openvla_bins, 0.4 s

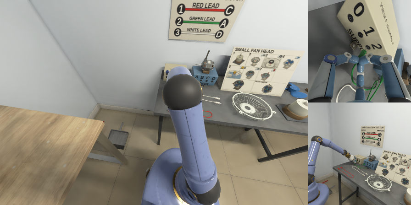R 180 -165 804, 16 -13 98, 92 -35 -20, 2, tips 0 -10 133, 5 3 131, -8 7 134. Base. Camera 1351, 0 -64 -76

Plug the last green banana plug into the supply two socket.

129 125 131 128 128 128 0 128 128 128 129 128 129 127 129 128 128 128 128
